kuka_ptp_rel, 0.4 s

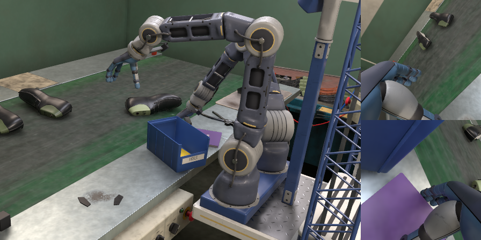R joints 45 44 23 112 30 10 -80, 657 -299 21, -16 -6 -98, 92 36 -17, 81, tips 13 -10 103, 18 89 104, 3 90 105, -11 90 102. L joints 9 -8 -6 110 12 43 -22, 603 208 390, 0 0 -100, -100 0 0, 81, tips 13 10 103, 18 -89 104, 3 -89 105, -11 -90 102. Torso joints 429. Camera -236 1283 854, 46 -80 -39, -84 -53 9

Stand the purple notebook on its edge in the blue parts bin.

R: PTP_REL {A1 10.71, A2 -1.37, A3 5.58, A4 7.05, A5 -1.73, A6 -2.57, A7 -4.69}
